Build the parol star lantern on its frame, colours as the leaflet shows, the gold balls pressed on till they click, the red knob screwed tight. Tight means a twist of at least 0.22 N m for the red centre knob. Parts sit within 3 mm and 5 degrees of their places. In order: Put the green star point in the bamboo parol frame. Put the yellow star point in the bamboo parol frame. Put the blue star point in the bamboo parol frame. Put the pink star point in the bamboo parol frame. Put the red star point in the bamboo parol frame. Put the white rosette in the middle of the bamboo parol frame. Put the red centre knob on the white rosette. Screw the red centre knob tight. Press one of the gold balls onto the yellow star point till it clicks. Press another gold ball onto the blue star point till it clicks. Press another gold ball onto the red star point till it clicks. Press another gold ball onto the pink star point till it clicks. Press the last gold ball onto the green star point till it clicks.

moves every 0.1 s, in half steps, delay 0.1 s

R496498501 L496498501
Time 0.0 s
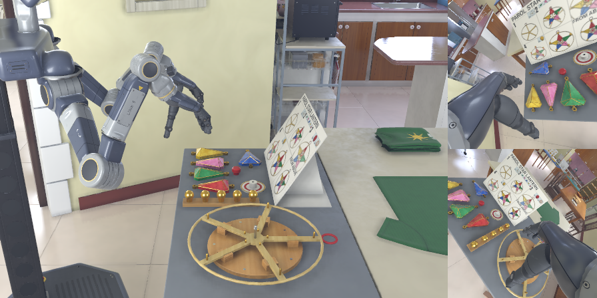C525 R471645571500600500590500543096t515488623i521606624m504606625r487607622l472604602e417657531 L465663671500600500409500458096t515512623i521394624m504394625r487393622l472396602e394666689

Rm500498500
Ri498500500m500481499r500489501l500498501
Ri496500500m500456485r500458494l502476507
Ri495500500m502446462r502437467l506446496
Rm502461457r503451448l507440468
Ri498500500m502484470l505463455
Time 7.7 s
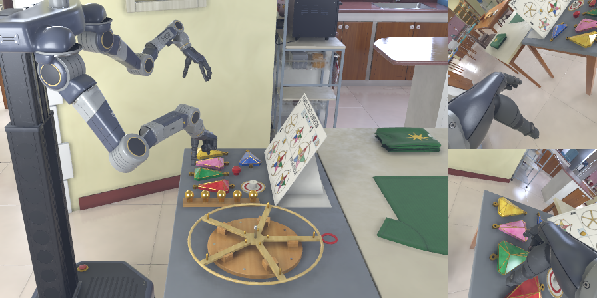C525 R479704651500600500547500588067t515489623i515599626m506544574r490540566l479539560e430657559 L467670790499600499409500542096t515512623i521394624m504394625r487393622l472396602e411641741

hold
hold
hold
R499522496
R498546494
R498558494
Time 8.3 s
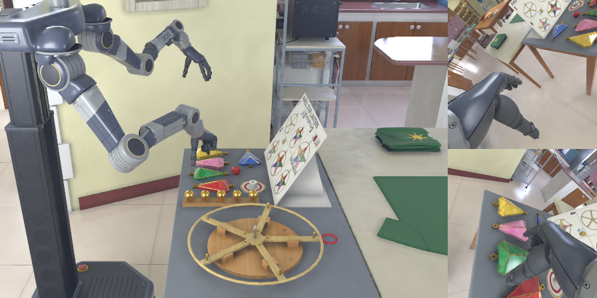C525 R479706650500600500547500588067t515489623i515599626m506544574r490540566l479539560e430658559 L467670790499600499409500542096t515512623i521394624m504394625r487393622l472396602e411642741

R500556496
R499544496
R497528497
R497516499
R497508499t500507501i500499500
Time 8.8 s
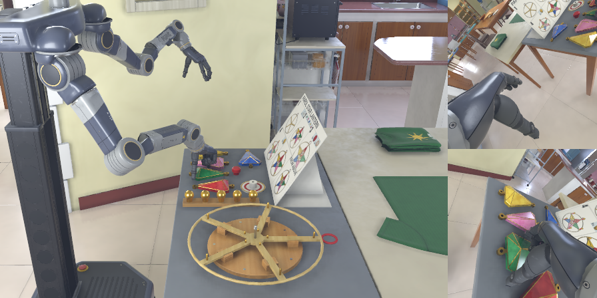C525 R479719650500600500547500588067t515489623i515599626m506544574r490540566l479539560e426661560 L467670790499600499409500542096t515512623i521394624m504394625r487393622l472396602e411642741

R499504498t500515501i500491500
R499502496
Rt500504500
Rt500504501i500500501
Rt500515501i500488502m500500497r500500497l500500498
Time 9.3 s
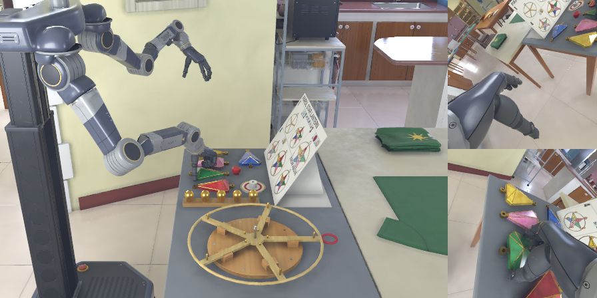C525 R479721650500600500547500588054t515500624i515593626m506544574r490540566l479539560e426661561 L467670790499600499409500542096t515512623i521394624m504394625r487393622l472396602e411642741

R497494499t501527500i501475502
R497478499t501527499i501471500m500500497r500500497l500500497
R499456498t501528498i501471499m500500497r500500497e514486492
R499434498m500500497r500500497l501500498e519480488
R499422498t501529498i502473499m500500497r500500497l501501498e522480490 L497498497
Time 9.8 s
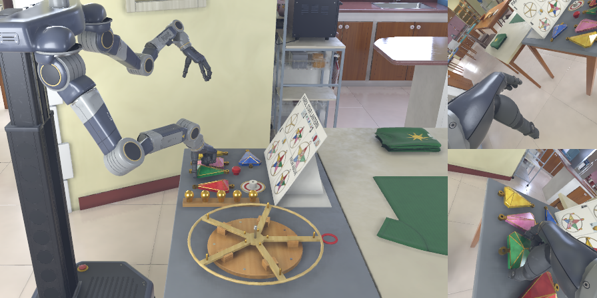C525 R479716650500600500548500588052t515502625i515592627m506544570r490540562l479539557e427660560 L467670790499600499409500542096t515512623i521394624m504394625r487393622l472396602e411641741

R499432496m500500497r500500497l500501498
R497454497
R497476499m500500497r500501497l500500498
hold
Rm500500497l500501498
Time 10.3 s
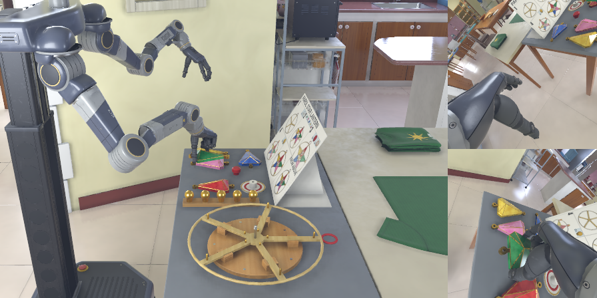C525 R479702649500600500548500588051t515502625i516592627m506544566r491540558l479540554e430657558 L467670790499600499409500542096t515512623i521394624m504394625r487393622l472396602e411642741

hold
Ri501472499m500501499r499501499l500501499
hold
hold
Rr500502499
R499500496
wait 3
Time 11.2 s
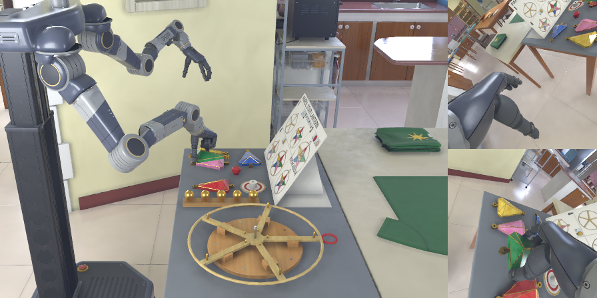C525 R479702649500600500547500588052t515502625i515592626m506545563r490543555l478542551e430657558 L467670790499600499409500542096t515512623i521394624m504394625r487393622l472396602e411642741

R503486484500504500500
R510472464500510500500
R523464436500518500500
R532468409500524500500e477498455
R535480390500528500500e466500451
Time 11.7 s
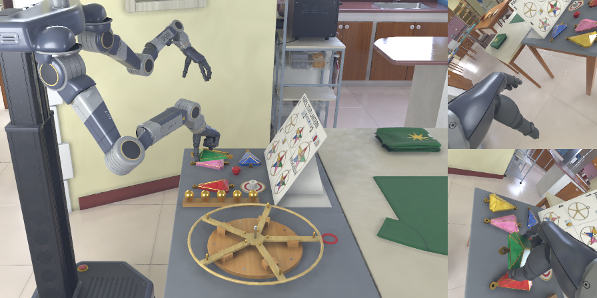C525 R483696639500600500556500583052t515502625i515592626m506545563r490543555l478542551e428657554 L467670790499600499409500542096t515512623i521394624m504394625r487393622l472396602e411642741

R540492384500530500500e460504455
R540496384500532500500e461504464
R540496386500532500500e466502468
R541496388498532501500e472498472
R541498388498532501500e478496476
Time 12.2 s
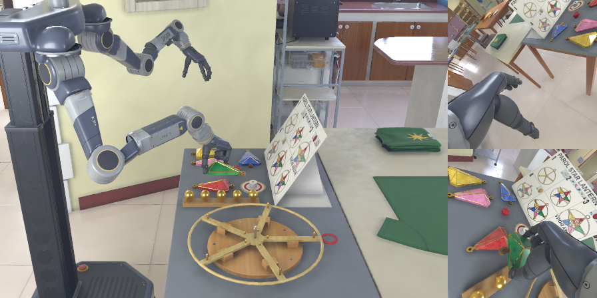C525 R494694608500600500578500563052t515502625i515592626m506545563r490543555l478542551e417658542 L467670790499600499409500542096t515512623i521394624m504394625r487393622l472396602e411642741

R539498389500532500500e480496480
R538498387500532500500e484494480
R542498386500534500500e491490482
R544500385500534500500e500488483
R544500385497532499500e504484483
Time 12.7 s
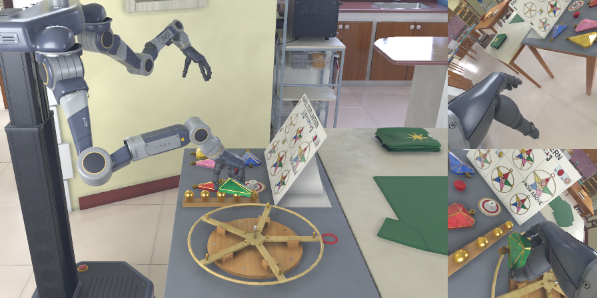C525 R505694578499600501593500536052t515502625i515592626m506545563r490543555l478542551e412657536 L467670790499600499409500542096t515512623i521394624m504394625r487393622l472396602e411641741

R543498387497532499500e510482486
R543498387500532500500e514480486
R541500388500532500500e519478488
R539500389497532499500e522476490
R537502390497532499500e527474492
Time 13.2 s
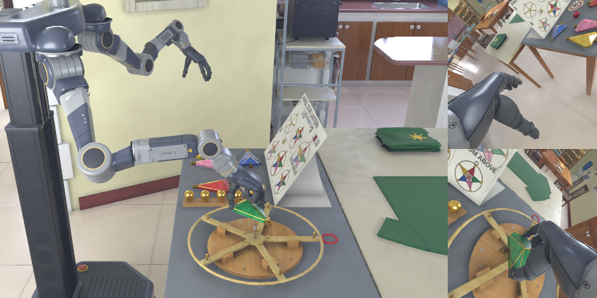C525 R518694547499600500600501506052t515502625i515592626m506545563r490543555l478542551e415652532 L467670790499600499409500542096t515512623i521394624m504394625r487393622l472396602e411642741

R540508391499530498500e535470495
R541514399499528498500
R528530432499518498500
R512542470499508498500
R503536490
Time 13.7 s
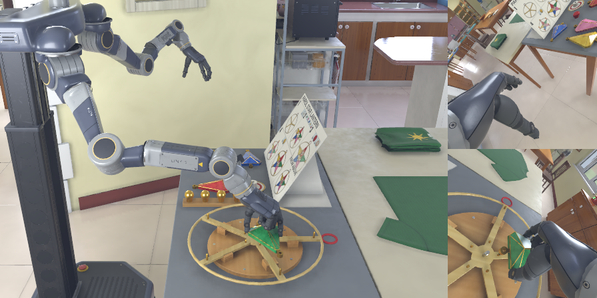C525 R527700522499600501599501483052t515502625i515592626m506545563r490543555l478542551e423645531 L467670790499600499409500542096t515512623i521394624m504394625r487393622l472396602e411641741

R499522496
R497510497
R497504499
hold
R498500501
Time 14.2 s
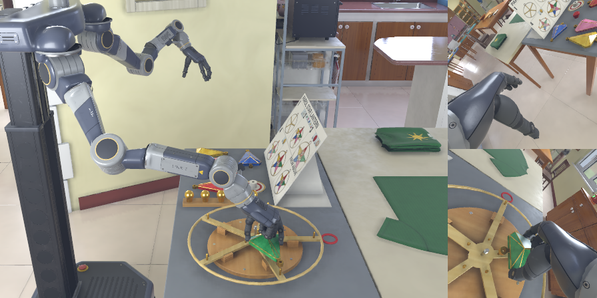C525 R527704522500600500598500483052t515502625i515592626m506545563r490543555l478542551e424646533 L467670790499600499409500542096t515512623i521394624m504394625r487393622l472396602e411641741

R498500501
hold
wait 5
R497500497496500501500
R498502494494500502500
R499508496
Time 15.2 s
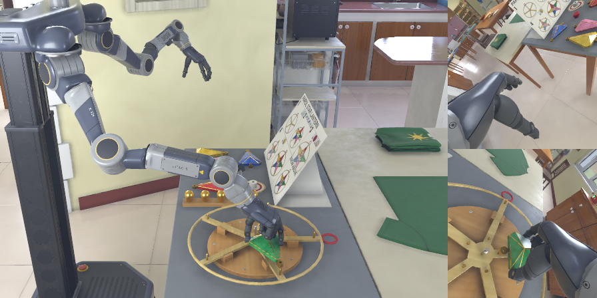C525 R527705521499600498598501483052t515502625i515592626m506545563r490543555l478542551e424646533 L467670790499600499409500542096t515512623i521394624m504394625r487393622l472396602e411641741

R497514499
R496516500
R495514498
R497508497
hold
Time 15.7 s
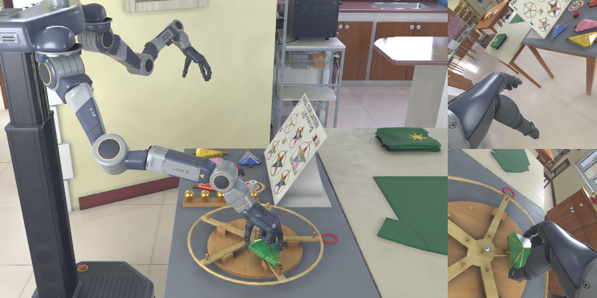C525 R527709521499600498598501483052t515502625i515592626m506545563r490543555l478542551e425646534 L467670790499600499409500542096t515512623i521394624m504394625r487393622l472396602e411641741

hold
R500496500500502500500
R503492501
R503496501
R500500500
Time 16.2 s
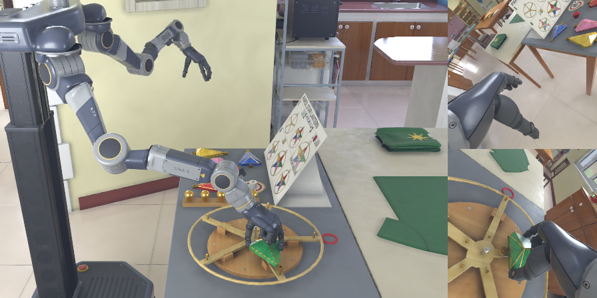C525 R528708521499600498598501482052t515502625i515592626m506545563r490543555l478542551e425646535 L467670790499600499409500542096t515512623i521394624m504394625r487393622l472396602e411641741

R497502499
R497500499
hold
hold
R497508499
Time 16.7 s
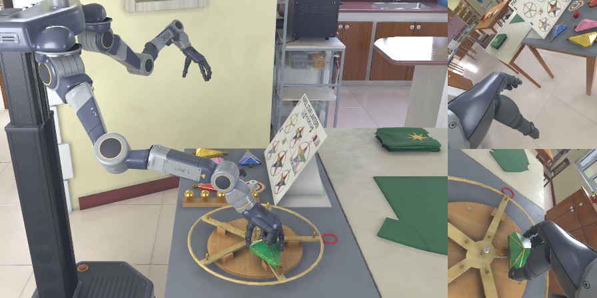C525 R528709521499600498598501482052t515502625i515592626m506545563r490543555l478542551e426646535 L467670790499600499409500542096t515512623i521394624m504394625r487393622l472396602e411641741

R497518499
R498518501499498498500
R497514499t500521500i501479501
R498506501500500500500t500507501i500493501
Rt500499500i500501500
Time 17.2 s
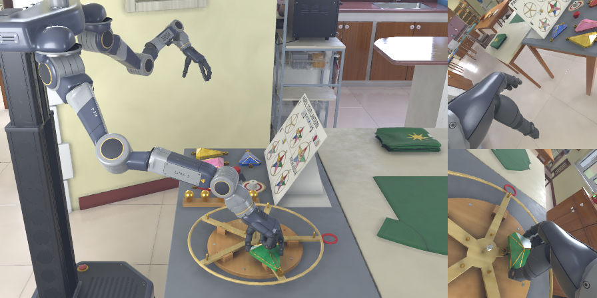C525 R528712521499600497598500483052t515502625i515592627m506545563r490543555l478542551e426647536 L467670790499600499409500542096t515512623i521394624m504394625r487393622l472396602e411641741

R497500499t500498500i500502500
Rt500497500i500503500
Rt500497500i500503500
Rt500491499i500507498m500499505r500498504l500499502
Rm500498507l501498505
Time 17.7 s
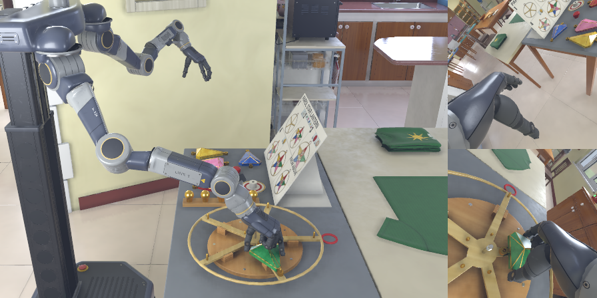C525 R528712521499600497598501482060t515497625i515598626m506545563r490543556l478542551e426647536 L467670790499600499409500542096t515512623i521394624m504394625r487393622l472396602e411641741

Rm500499507r500498507l500499504
Ri500505499m500500506r500500504
R498486501r500500502l500500502
R497464503m500500503r500500502
R493442520500496500500l500500502e485494478
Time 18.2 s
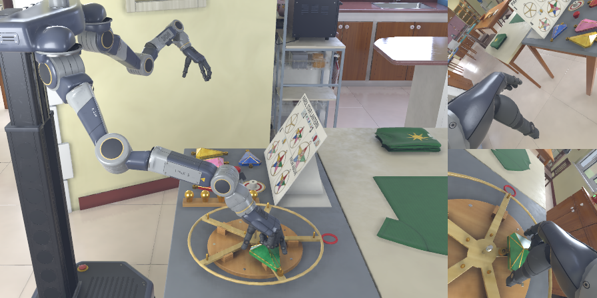C525 R528710521499600497598501482069t515490624i515603624m506543573r490541563l478540557e426647536 L467670790499600499409500542096t515512623i521394624m504394625r487393622l472396602e411641741

R483430545500492500500r500500502l500500502e476498477
R475438574500486500500r500500502e473508487
R470462597502480499500e477518500
R467482611503476501500r500499501l501499501e482522509
R464490614501476502500e485522512
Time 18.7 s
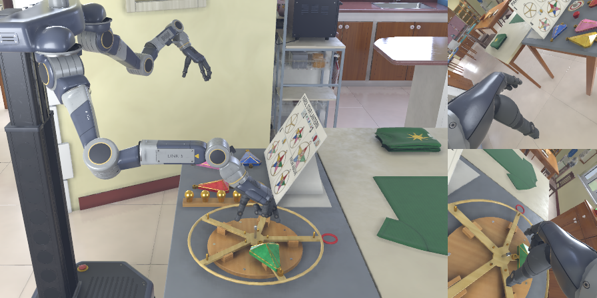C525 R523696539500600497600500495069t515490624i515604624m506543574r490541566l478540559e419648532 L467670790499600499409500542096t515512623i521394624m504394625r487393622l472396602e411641741

R462494613501476502500e488522513
R463496612503474501500e493520515
R464498614503474501500e499516520
R464500614502476499500e506512521
R464500614502476499500
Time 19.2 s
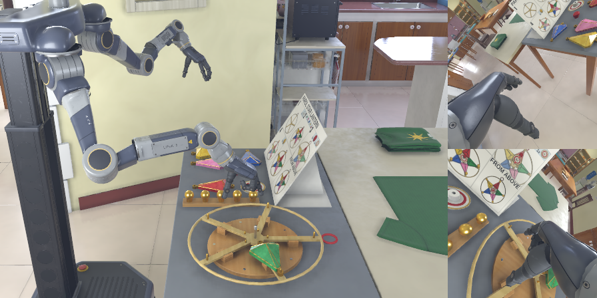C525 R513695571500600498598500518069t515490624i515604624m506543574r490540566l479539560e416654536 L467670790499600499409500542096t515512623i521394624m504394625r487393622l472396602e411641741

R465500616501476502500
R463500617501476502500
R463500617502474499500e523504526
R462500615502474499500e527500526
R463498612502476499500e534498532
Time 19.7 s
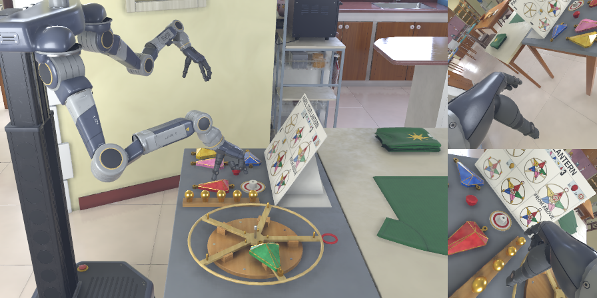C525 R504696603500600498591500541069t515490624i515604624m506543574r490540566l479539560e420657543 L467670790499600499409500542096t515512623i521394624m504394625r487393622l472396602e411641741

R463498612503476501500e536496538
R463498612501476502500e540492543
R463498612500476500500e541490546
R464496614502476499500e543488550
R465498612502474499500e543486556
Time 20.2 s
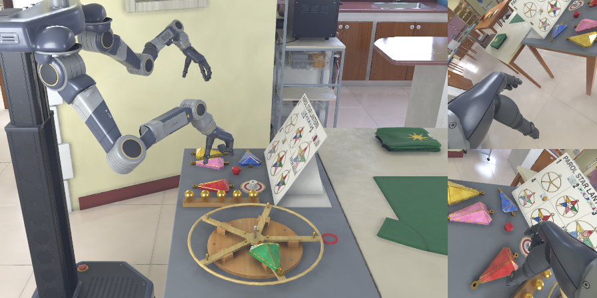C525 R494695635500600498580501561069t515490624i515604624m506543574r490540566l479539560e430656553 L467670790499600499409500542096t515512623i521394624m504394625r487393622l472396602e411641741

R468498608502474499500e540482560
R468498608503476501500e538480567
R467498611502476499500e535478575
R464500614502476499500e531476580
R464500614502476499500
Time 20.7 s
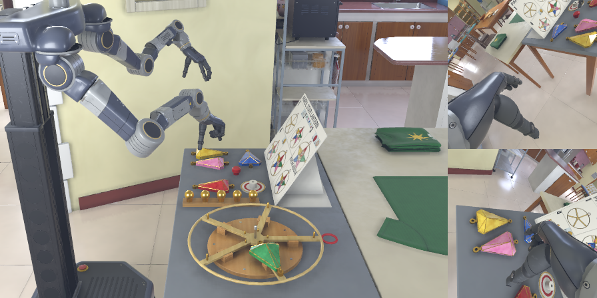C525 R486695666500600499563501578069t515490624i515604624m506543574r490540566l479539560e440651571 L467670790499600499409500542096t515512623i521394624m504394625r487393622l472396602e411642741

R467512609502478499500
R469530599502480499500
R475538576502486499500
R484534547502492499500
R491524521
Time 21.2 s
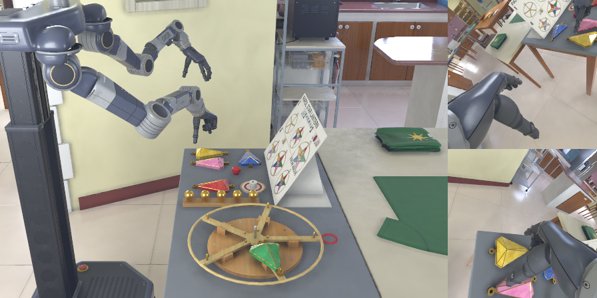C525 R478702693500600499548501588069t515490624i515604624m506543574r490540566l479539560e443646594 L467670790499600499409500542096t515512623i521394624m504394625r487393622l472396602e411642741

R495510504
hold
hold
hold
hold
hold
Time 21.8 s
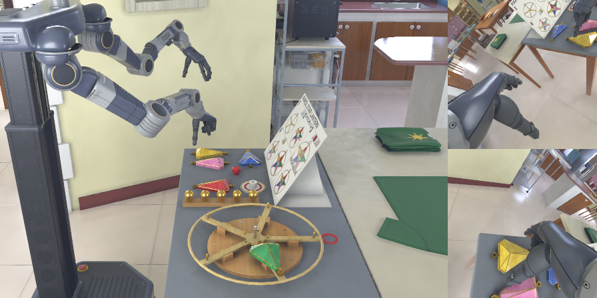C525 R478704694500600500548500588069t515490624i515604624m506543574r490540566l479539560e442646597 L467670790499600499409500542096t515512623i521394624m504394625r487393622l472396602e411642741

hold
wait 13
R498520501
R499542503500498500500
R499554503
R501554502e489504521
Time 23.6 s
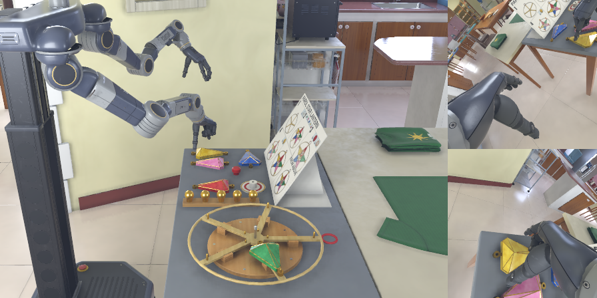C525 R478710695500600499547501588069t515490624i515604624m506543574r490540566l479539560e441647598 L467670790499600499409500542096t515512623i521394624m504394625r487393622l472396602e411642741

R498544501e492502518
R499526498
R499516498
R497508499t500506501i500492501
R497504499t500514501i500485501
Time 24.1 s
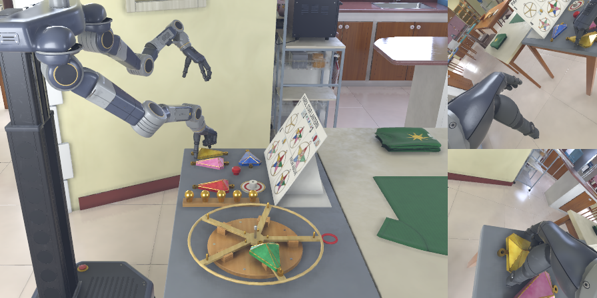C525 R478720696500600500547501588068t515490624i515603624m506543574r490540566l479539560e439648602 L467670790499600499409500542096t515512623i521394624m504394625r487393622l472396602e411642741

R497502499t500513500
Rt500509500i500495500
Rt500503501i500494501
Rt500514502i501482501m500500497r500500498l500500498
R497494497t501526501i502471499r500500497
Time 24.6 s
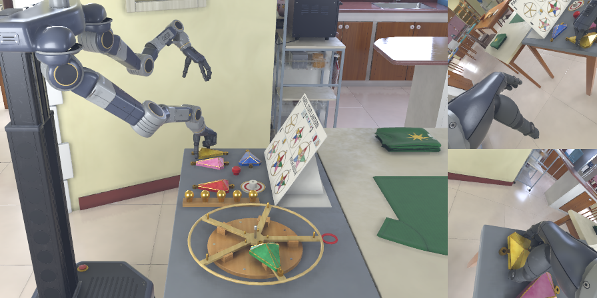C525 R478721696500600500547500588053t515499625i515592625m506543574r490540566l479539559e438648603 L467670790499600499409500542096t515512623i521394624m504394625r487393622l472396602e411642741

R498478494t501530499i502471498m500500497r500500497l501500497
R499456496t501531499i502471498m500500497r500500497
R497432499m500500497r500500497l501501497
R496422501t501530499m500500497r500500497
R497434499m500500497r500500497l500500498
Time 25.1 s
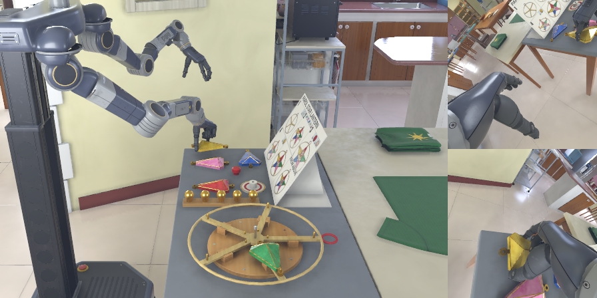C525 R478710696500600500547500588052t515500625i515590626m506543569r490540561l479540555e440647599 L467670790499600499409500542096t515512623i521394624m504394625r487393622l472396602e411642741

R497456499m500500497r500500497l500500498
R497478499
Rm500500497r499501498l500501498
hold
hold
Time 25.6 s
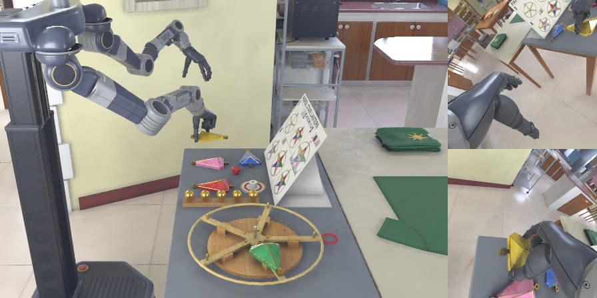C525 R478702696500600500547501588052t515500625i515590626m506543564r490540557l479540552e443645598 L467670790499600499409500542096t515512623i521394624m504394625r487393622l472396602e411642741

R499498496m500501499r500502499l500501499 B503500500
B511500500
B522500500
B533499500
B542499500
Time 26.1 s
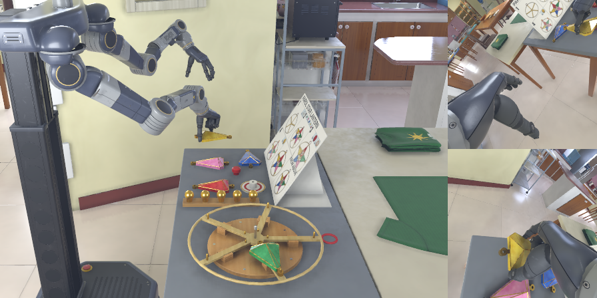C525 R484701696500600500547500588052t515500625i515590626m506544563r490542556l478541551e447645598 L472670790500600499409500542096t515512623i521394624m504394625r487393622l472396602e416642741

B548499500
B550499499
B548499499
B544499500
B537500500
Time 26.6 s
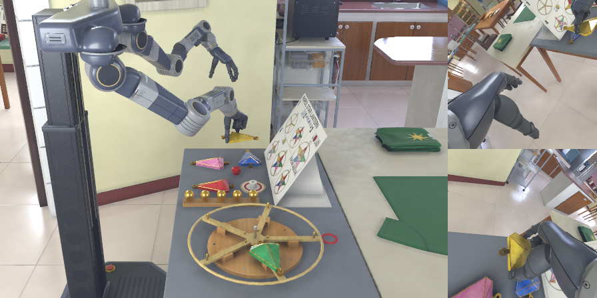C525 R511702695500600500547501588052t515500625i515590626m506544563r490542556l478541551e473645597 L500670789499600499410499543096t515512623i521394624m504394625r487393622l472396602e442642741

B527500500
B516500500
hold
hold
hold
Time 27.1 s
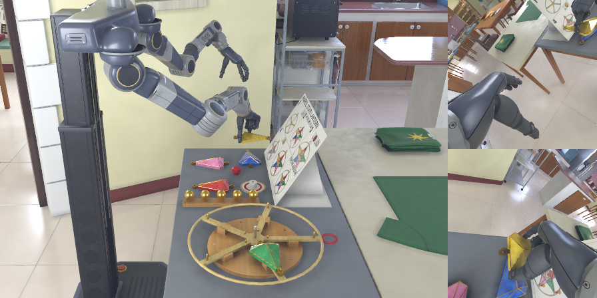C525 R521702695500600500547501588052t515500625i515590626m506544563r490542556l478541551e485645597 L510670790499600499410500543096t515512623i521394624m504394625r487393622l472396602e454642741

hold
hold
hold
hold
hold
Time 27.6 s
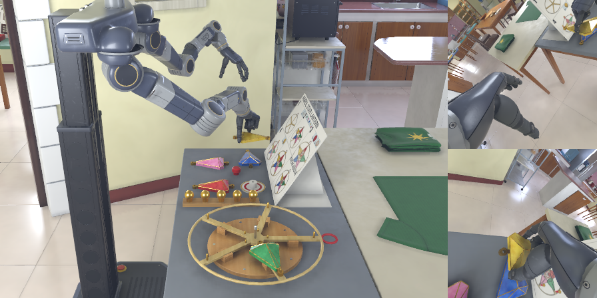C525 R521702695500600500547501588052t515500625i515590626m506544563r490542556l478541551e485645597 L510670790499600499410500543096t515512623i521394624m504394625r487393622l472396602e454642741

hold
hold
R500484478500496500500
R502470454500490500500
R503466424500482500500
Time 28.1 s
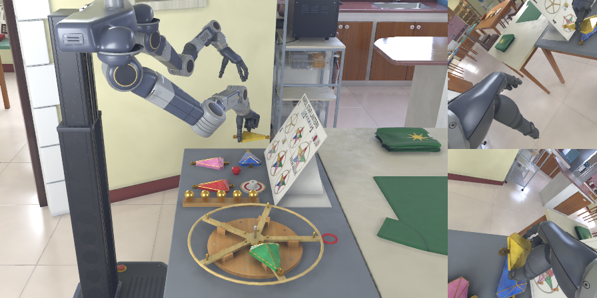C525 R521700692500600500545500589052t515500625i515590626m506544563r490542556l478541551e486645596 L510670790499600499410500543096t515512623i521394624m504394625r487393622l472396602e454642741

R503470401500476500500
R503482385500470500500e496514405
R503494379501468502500e488512406
R504500376499468503500e480512413
R504500376498466501500e476510421
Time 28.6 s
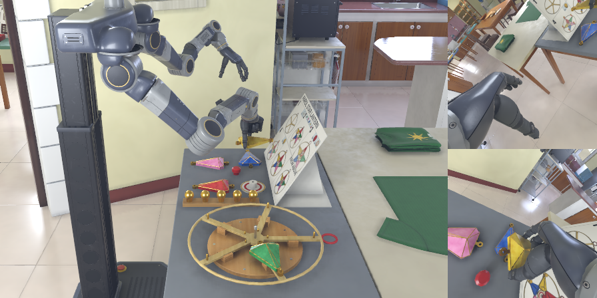C525 R523695664500600500522500598052t515500625i515590626m506544563r490542556l478541551e484649572 L510670789499600499410500543096t515512623i521394624m504394625r487393622l472396602e454642741

R504500375498466501500e475506428
R503500373499466503500e473502435
R504500375501466502500t502530499m500501500r500501499e476496443
R506498374500466500500e480492448
R506498374498466501500e487486454
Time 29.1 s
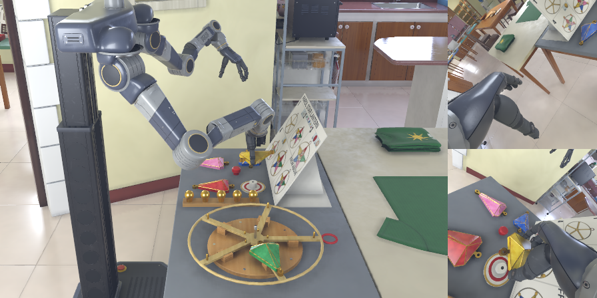C525 R524695631501600500491500600052t515500625i515590626m506545563r490543556l478541551e476651552 L510670790499600499410500543096t515512623i521394624m504394625r487393622l472396602e454642741

R506498374499466503500e491482459
R507496373499466503500e494478462
R507494371498468501500e497474465
R507496371498468501500e501470468
R506498374498466501500e505468473
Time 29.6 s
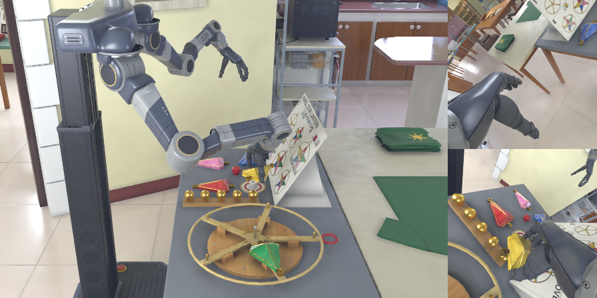C525 R526694597501600500461500592053t515500625i515590626m506545563r490543556l478541551e472647540 L510670790499600499410500543096t515512623i521394624m504394625r487393622l472396602e454642741

R504502375498466501500e509468477
R504506375498466501500e512466481
R507510378501468502500e518464487
R509514388501472502500e522466496
R505530423498482501500e520480507
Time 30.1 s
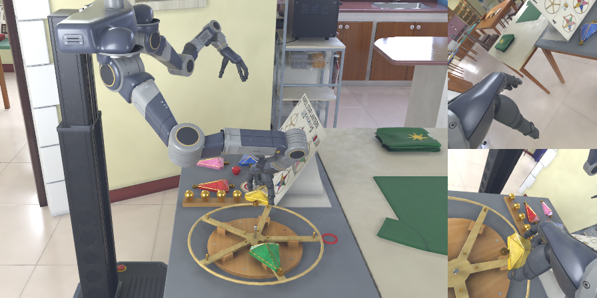C525 R528696564500600501435500576053t515500625i515590626m506545563r490543556l478541551e473639533 L510670789499600499410500543096t515512623i521394624m504394625r487393622l472396602e454642741

R501544463497492499500
R499538487
R499522496
R497510499
R496506500
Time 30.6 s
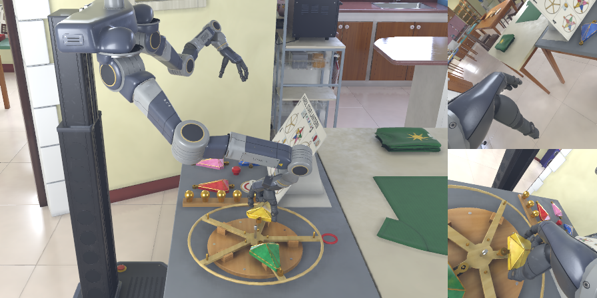C525 R529704556500600500431500572053t515500625i515590626m506545563r490543556l478541551e476637535 L510670790499600499410500543096t515512623i521394624m504394625r487393622l472396602e454642741

hold
hold
hold
R499500498504498499500
R500502500505498496500
R498508501503498497500
